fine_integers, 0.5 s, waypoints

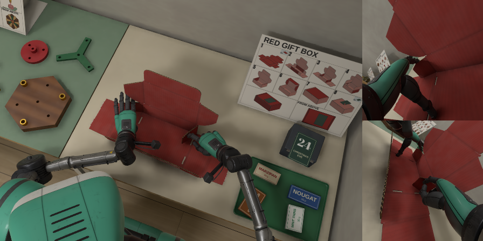R 502 -181 48, 11 17 -98, 53 82 20, 0, tips 33 78 95, 29 113 118, 5 40 64, -10 37 59, -22 38 54. L 526 105 37, 40 17 -90, -82 -38 -43, 96, tips 14 31 113, 21 -124 115, 4 -154 101, -17 -145 98, -39 -123 85. Base. Camera 91 -219 1226, 38 12 -92, 34 -94 2
50225,-18088,4757,8712,29453,2953,0,3271,7819,9495,2941,11269,11817,521,4012,6376,-955,3737,5877,-2173,3755,5425,52556,10483,3667,-23179,14777,-3480,9600,1444,3080,11334,2093,-12395,11493,423,-15428,10131,-1735,-14461,9758,-3852,-12321,8456,0,0,0

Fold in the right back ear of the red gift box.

50334,-18848,5265,8617,29555,3057,0,3215,7881,9435,2951,11101,11985,522,3977,6360,-957,3742,5857,-2158,3757,5424,52728,10744,2117,-22820,14506,-3594,9600,1860,2795,11566,2185,-12367,11485,398,-15763,9663,-1739,-14453,9763,-3844,-12325,8451,-1,-2,-1
